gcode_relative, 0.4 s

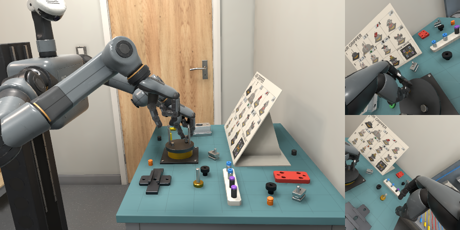R 515 -291 225, 0 0 -100, 99 17 0, 8, tips 17 29 124, 25 64 125, 6 44 75, -13 40 67. L 550 -11 81, 1 0 -100, -98 -18 -1, 0, tips 17 -35 123, 24 -57 125, 6 -45 64, -14 -43 57. Base. Camera 618 -1042 467, -11 95 -28, 99 9 -6

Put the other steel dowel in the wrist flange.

T1 G91 G1 X0.0 Y0.0 Z0.0 A0.0 B0.0 C0.0 S8.9
T2 G91 G1 X0.4 Y0.1 Z-2.6
